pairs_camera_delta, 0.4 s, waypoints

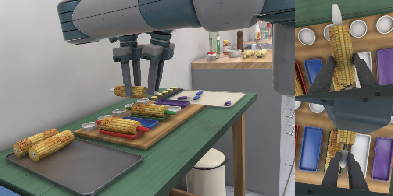R 20 -27 943, -12 91 39, 57 -25 78, 18. L -51 -26 994, 9 96 26, 57 -26 78, 44. Base. Camera 321, -10 -96 -25

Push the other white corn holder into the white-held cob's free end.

R: position x=-20 y=-3 z=+14 rotation rx=+1.5 ry=-0.3 rz=+2.2 grip=-18 | L: position x=+3 y=-2 z=-1 rotation rx=-0.3 ry=+0.3 rz=-0.6 grip=-10 | base forward=+0 left=+0 turn_left=+0.0
